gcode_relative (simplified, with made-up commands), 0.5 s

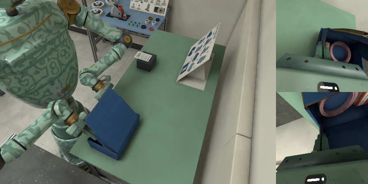R 407 -113 928, 78 5 -63, -3 100 5, 2. L 387 108 923, 77 8 -63, 15 -99 6, 2. Base. Camera 772 -327 1726, -32 54 -78, 87 50 -1

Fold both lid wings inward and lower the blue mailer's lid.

T1 G91 G1 X-4.6 Y-0.1 Z-8.6 A0.4 B-4.2 C0.0 S3.5
T2 G91 G1 X-4.1 Y-0.9 Z-8.7 A0.3 B-4.0 C0.2 S3.5
